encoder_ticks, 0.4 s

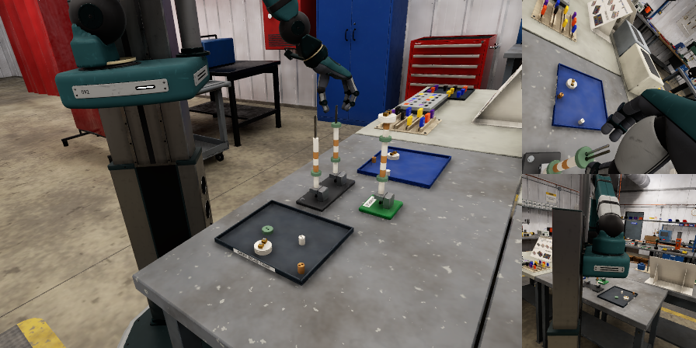R joints -99 40 112 -9 -6, -38 548 243, 6 1 -100, -23 97 -1, 40, tips 15 19 124, 21 74 125, 4 74 125. Torso joints 827. Base. Camera 878 368 473, -91 -4 -42, -1 100 -8
923,2498,3327,1948,1982,40,15,19,124,21,74,125,4,74,125,827,0,0,2048

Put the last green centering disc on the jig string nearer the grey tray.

922,2502,3325,1945,1982,41,15,19,124,21,74,125,4,74,125,854,0,0,2048
